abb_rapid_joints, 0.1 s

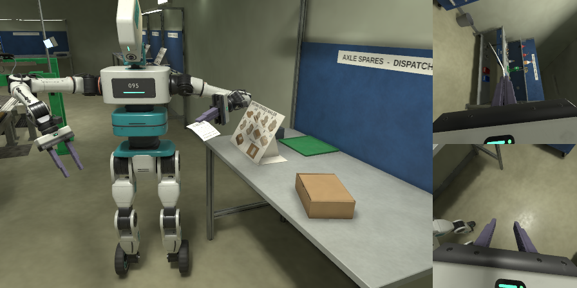R joints 102 50 -110 94 113 -57 -13, 529 -180 175, 13 42 -90, 76 -63 -18, 50. L joints -32 72 39 118 125 -32 44, 502 315 363, 76 -62 -17, 13 -11 99, 0. Torso joints 403. Base. Camera 1697 325 700, -94 4 -34, 4 100 0
T_ROB_R: MoveAbsJ [101.9,50.2,-110.2,93.5,112.5,-57.0,-13.0], vmax, fine, tool0;
T_ROB_R: g_MoveTo 50.4;
T_ROB_L: MoveAbsJ [-32.1,71.5,39.5,118.4,125.4,-31.9,44.1], vmax, fine, tool0;
T_ROB_L: g_MoveTo 0.1;
Set_torso [402.9];
Set_base [0.0,0.0,0.0];

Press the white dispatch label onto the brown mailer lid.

T_ROB_R: MoveAbsJ [101.9,49.8,-110.2,93.2,112.6,-57.1,-13.0], vmax, fine, tool0;
T_ROB_L: MoveAbsJ [-31.9,71.4,39.3,118.1,125.6,-32.1,43.7], vmax, fine, tool0;
Set_base [21.5,0.8,3.4];
